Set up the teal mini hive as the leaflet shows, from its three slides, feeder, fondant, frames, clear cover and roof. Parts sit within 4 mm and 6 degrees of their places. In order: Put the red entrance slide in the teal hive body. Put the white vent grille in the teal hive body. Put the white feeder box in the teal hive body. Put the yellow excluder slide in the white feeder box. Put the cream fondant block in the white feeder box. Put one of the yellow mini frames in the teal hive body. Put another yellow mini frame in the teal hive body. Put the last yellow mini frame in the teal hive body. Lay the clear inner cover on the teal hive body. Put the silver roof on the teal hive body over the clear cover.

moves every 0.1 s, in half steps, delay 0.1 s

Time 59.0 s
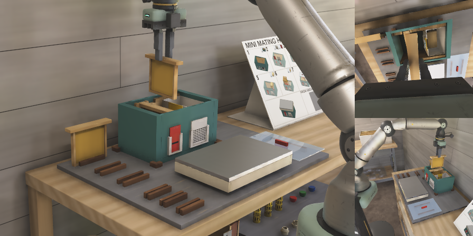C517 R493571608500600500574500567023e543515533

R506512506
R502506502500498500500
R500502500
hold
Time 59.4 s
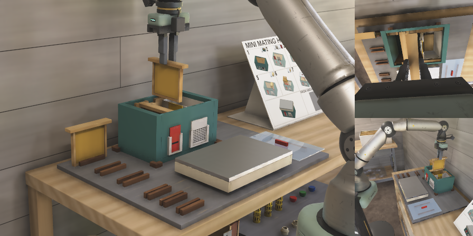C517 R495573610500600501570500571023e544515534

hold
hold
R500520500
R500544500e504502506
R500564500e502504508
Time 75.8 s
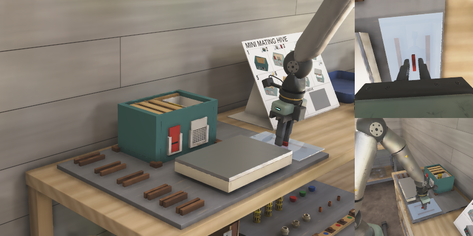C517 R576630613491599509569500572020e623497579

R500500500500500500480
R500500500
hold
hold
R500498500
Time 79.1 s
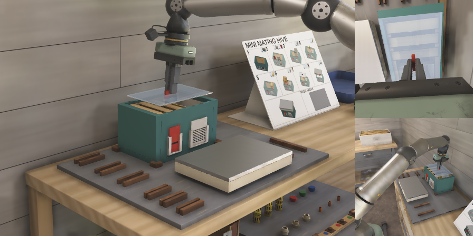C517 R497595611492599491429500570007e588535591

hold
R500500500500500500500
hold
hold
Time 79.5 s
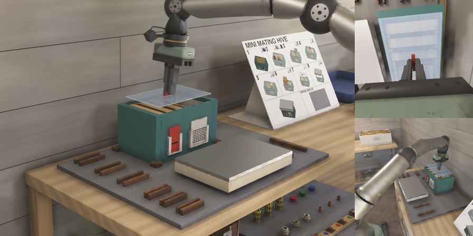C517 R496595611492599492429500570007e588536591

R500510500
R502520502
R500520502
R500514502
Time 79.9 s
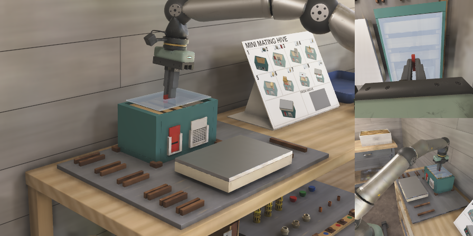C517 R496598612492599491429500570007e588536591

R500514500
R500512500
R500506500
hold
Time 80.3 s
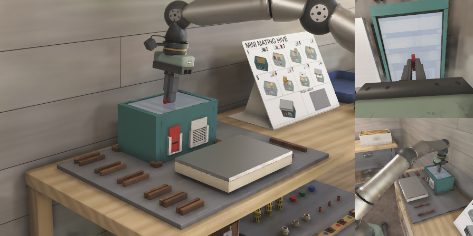C517 R496601612492599491429500570007e588537591

hold
R500502500500500500515
R500502500500500500513
hold
hold
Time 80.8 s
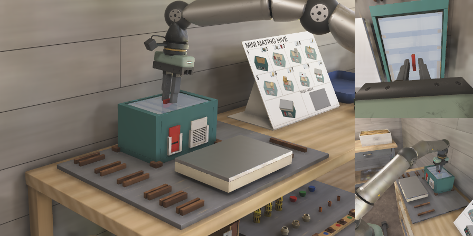C517 R496601612491599491429500570020e588536592

R500488500
R500468500
R508462490504500502500
R525476475510500508500
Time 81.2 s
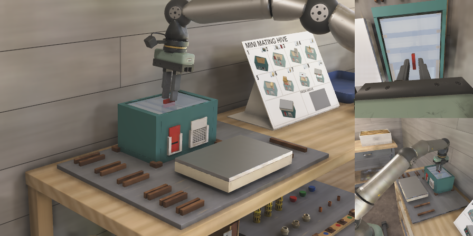C517 R496598612491599491429500570020e588536591

R537486463516502515506
R548488454519502517500
R556488442523502521500
R562488434525502523500
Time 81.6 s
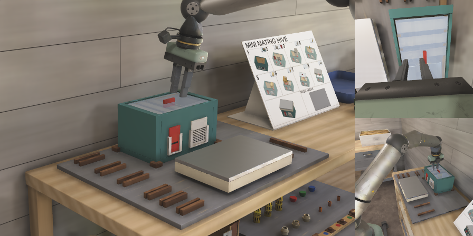C517 R503594604482598502430486570026e600516584

R564490434527502523500
R562494434527502523506
R562494432527502523500
R562494432527502523500e568462426
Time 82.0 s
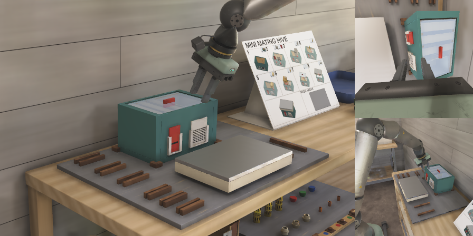C517 R517591590464591522436459565032e618498567

R560496432527502523500e562472434
R560498432527502523507e556480438
R560502432527504525500e546486445
R558508436527504525500e532494453
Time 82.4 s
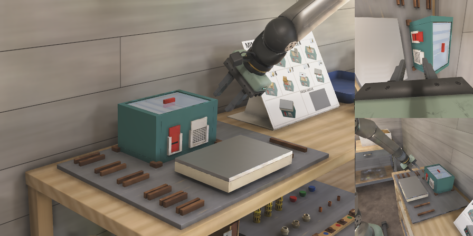C517 R530590575449577540446436555039e632491552

R552516442527502525500
R550528448527502525505
R548538454527504527500
R545548459527504527500
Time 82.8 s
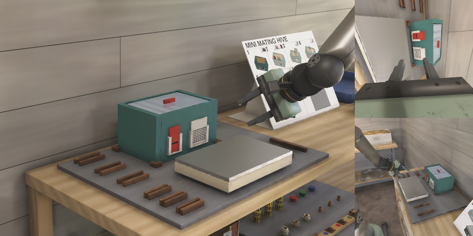C517 R543594562438556555461417540044e636491541

R543562463527502525500
R541572469527502525500
R539576473527502525500
R537576477527502525500
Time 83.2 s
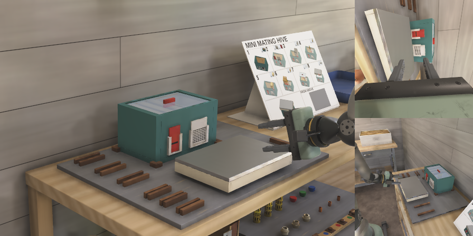C517 R553607553430530565479405522044e624504520

R537574479525502523500
R531562481519502519500
R520542487514502512500
R512524494508502506500
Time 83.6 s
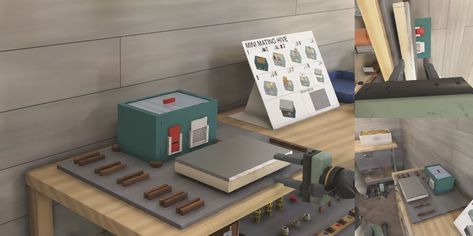C517 R560623549428505569497400504044e614530498

R506512498
hold
R500500498500500500500
hold
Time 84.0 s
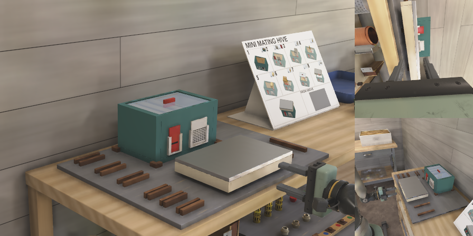C517 R562626548428500569500400500044e613536494

R500500500
hold
R492500510
R473500525
R461500535
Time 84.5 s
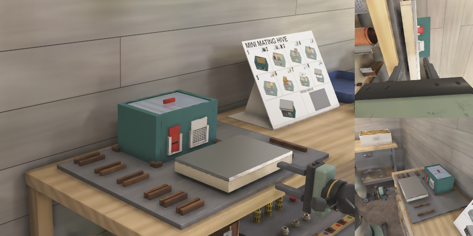C517 R561626549428500570500400500044e613537494

R465500533
R475500525
R481500519
R488500514
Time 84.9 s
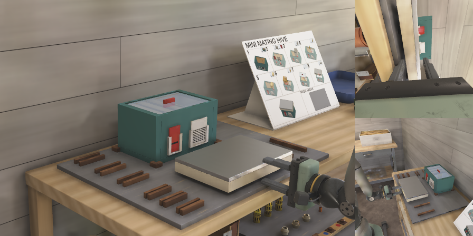C517 R554626556428500570500400500044e608537497

R494500506
hold
hold
R500500500500500500460
R500500500500500500460
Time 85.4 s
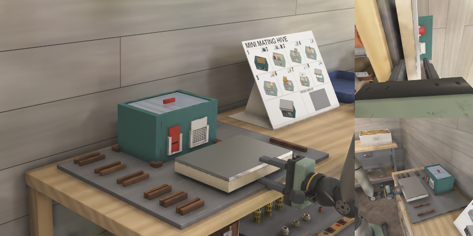C517 R552626557428501569500400500044e607538498

R500500500500500500460
R500498500500500500490
R500494500500500500490
R500484502500500502490
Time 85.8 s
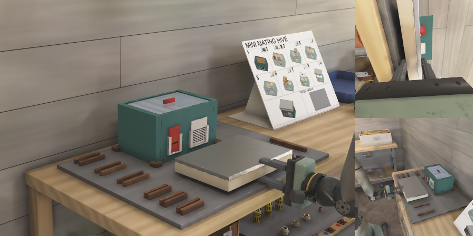C517 R552626557428501569499400501036e607538498

R494466504
R482440507
R470420513504500502500
R463410517
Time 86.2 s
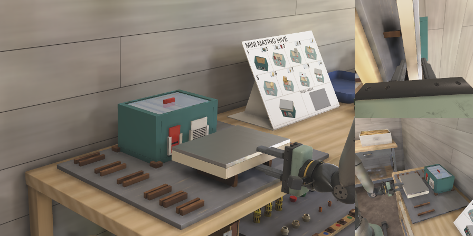C517 R549616558428502569499400501036e609530502

R459408519
R457412525
R451422536
R444434550502502504500
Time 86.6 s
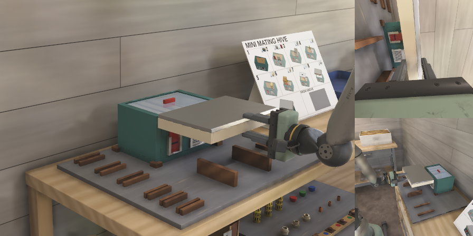C517 R540597563428501569499400501036e615514513

R440450562
R442472572
R439488578
R439500578
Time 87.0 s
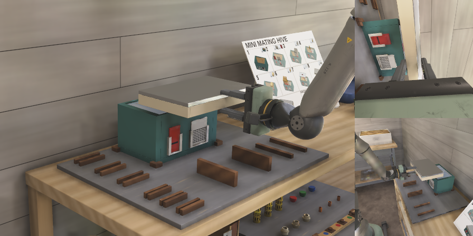C517 R527589578428501570500400501036e614510522

R440506574
R442512568e451536518
R450514556e458536513
R465510537
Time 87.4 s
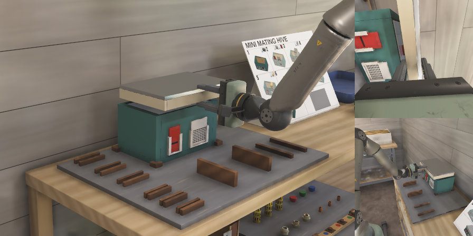C517 R514590594428501570500400500036e604515528

R479506521
R490504508
R496502502
hold
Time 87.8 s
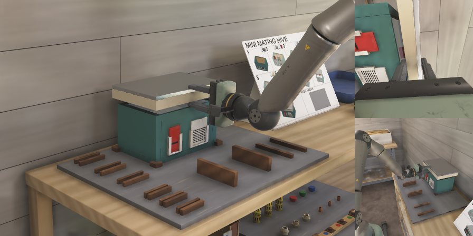C517 R510592598428500570500400500036e599519531

hold
R500498500504500502500
hold
hold
R502508498502498504500
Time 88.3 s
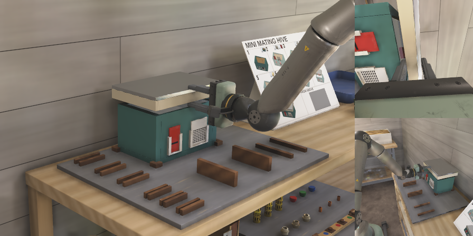C517 R510592598428500570500400500036e599519530

R502518498504498504500
R502522500
R502520500
R502522500
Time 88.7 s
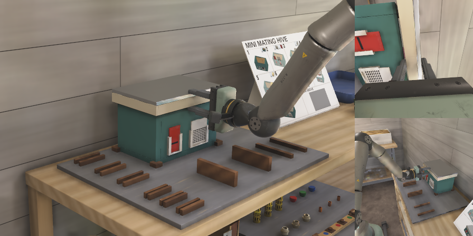C517 R510595598428498569501400499036e597522530

R500520500
R500512500
R500502500
hold
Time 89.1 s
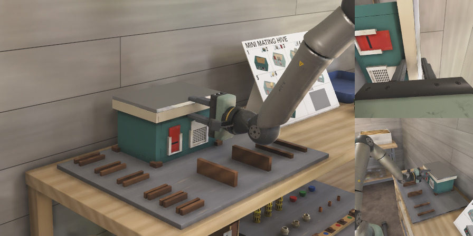C517 R510599598428498569501400499036e594525529

hold
R500500500500500500514
R500500500500500500510
R500500500500500500500
hold
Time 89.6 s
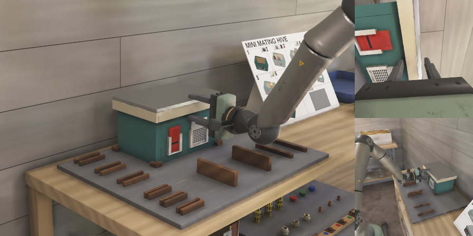C517 R510599598428498569501400499045e595525529

R506500492
R519500481
R531496469
R541490461
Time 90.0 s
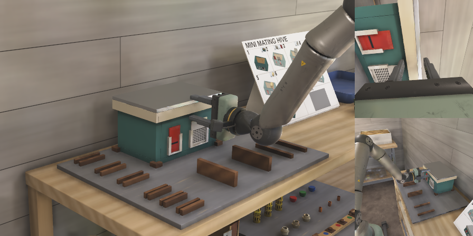C517 R512599596428498569501400499046e596524528

R547482456500500500516
R552478450
R548478454500500500523
R539482461
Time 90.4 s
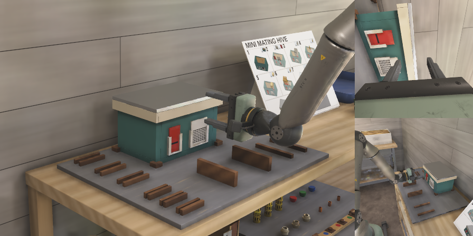C517 R522596586428499569501400499062e603518524

R525488477
R510496490
hold
hold
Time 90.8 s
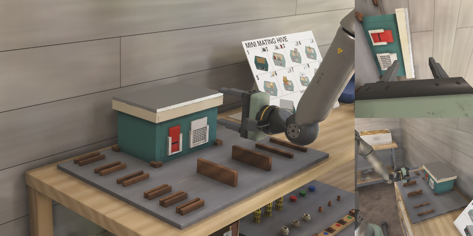C517 R528593580428499569501400499070e609514523

hold
hold
R498500500
hold
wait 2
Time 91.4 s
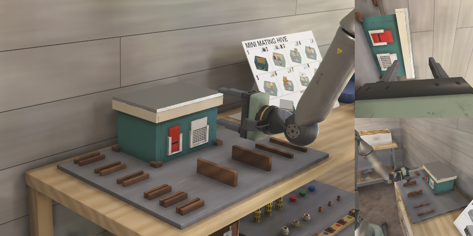C517 R528593580428499569501400499070e608514523

hold
hold
hold
hold
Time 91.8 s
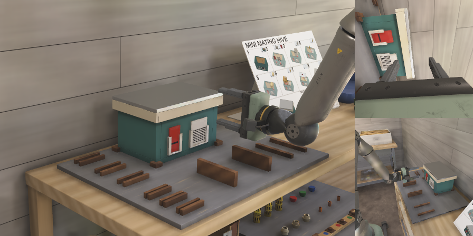C517 R528593580428499569501400499070e608514523

hold
hold
hold
hold
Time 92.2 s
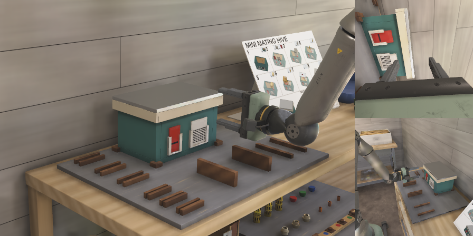C517 R528593580428499569501400499070e608514523

done
